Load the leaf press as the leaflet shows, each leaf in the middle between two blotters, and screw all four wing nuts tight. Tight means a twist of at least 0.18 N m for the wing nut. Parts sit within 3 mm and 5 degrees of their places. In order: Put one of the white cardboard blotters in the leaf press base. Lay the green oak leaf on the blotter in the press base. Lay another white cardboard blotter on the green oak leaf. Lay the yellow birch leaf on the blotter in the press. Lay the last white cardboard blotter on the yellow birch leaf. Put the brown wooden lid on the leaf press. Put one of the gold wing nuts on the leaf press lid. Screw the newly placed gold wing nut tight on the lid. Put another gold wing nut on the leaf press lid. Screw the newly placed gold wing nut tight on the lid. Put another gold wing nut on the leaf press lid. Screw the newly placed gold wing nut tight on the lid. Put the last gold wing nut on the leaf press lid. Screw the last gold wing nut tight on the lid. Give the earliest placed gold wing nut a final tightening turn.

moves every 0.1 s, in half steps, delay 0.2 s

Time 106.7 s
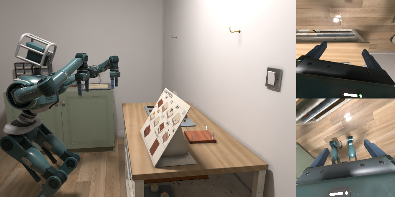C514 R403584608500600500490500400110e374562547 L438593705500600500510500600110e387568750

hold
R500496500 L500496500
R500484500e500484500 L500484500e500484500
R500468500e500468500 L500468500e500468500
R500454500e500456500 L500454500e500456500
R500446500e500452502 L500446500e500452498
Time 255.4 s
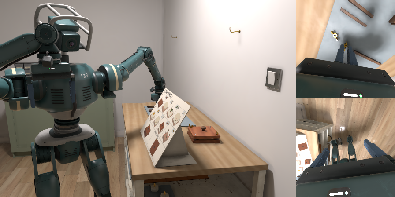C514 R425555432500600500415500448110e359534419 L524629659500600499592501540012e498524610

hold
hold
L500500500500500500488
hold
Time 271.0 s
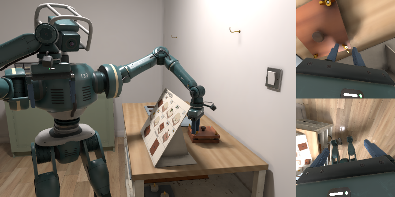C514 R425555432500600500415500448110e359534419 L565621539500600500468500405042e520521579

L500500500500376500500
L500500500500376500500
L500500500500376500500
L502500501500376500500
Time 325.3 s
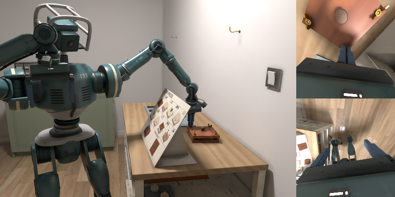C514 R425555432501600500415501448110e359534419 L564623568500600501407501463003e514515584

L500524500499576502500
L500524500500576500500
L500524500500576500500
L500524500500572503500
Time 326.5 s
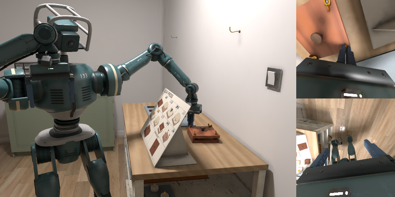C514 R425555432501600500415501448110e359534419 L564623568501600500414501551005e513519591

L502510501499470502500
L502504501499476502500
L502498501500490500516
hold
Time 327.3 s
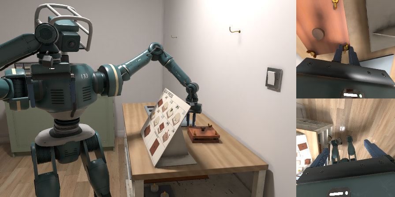C514 R425555432500600500415500448110e359534419 L564623568500600500408500538020e512518591

L501478498e494484495
L507458495
L514438491500500500540
L524416484500500500500
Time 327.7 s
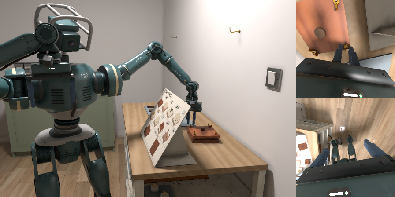C514 R425555432500600500415500448110e359534419 L564618568500600500408500538020e511516590

L530406478
L532406478
L530418481
L522440487
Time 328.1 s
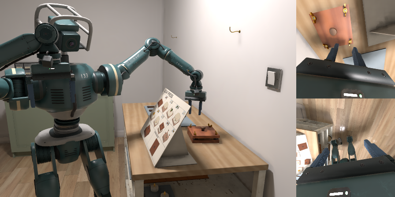C514 R425555432500600500415500448110e359534419 L570600564500600500408500538052e508511589

L514464491
L507484495
hold
hold
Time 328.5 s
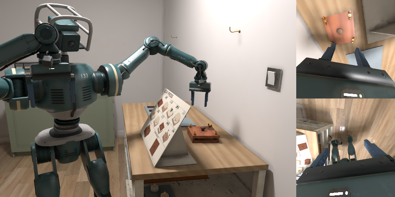C514 R425555432500600500415500448110e359534419 L573591561500600500408500538060e508510587

hold
hold
hold
hold
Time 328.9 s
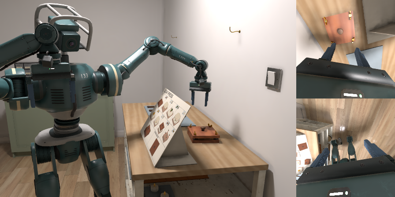C514 R425555432500600500415500448110e359534419 L573591561500600500408500538060e508510587

hold
hold
hold
hold
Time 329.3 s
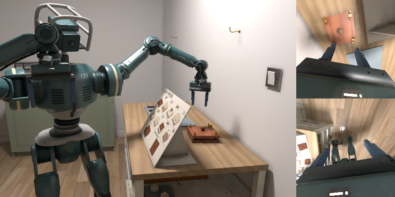C514 R425555432500600500415500448110e359534419 L573591561500600500408500538060e508510587

done
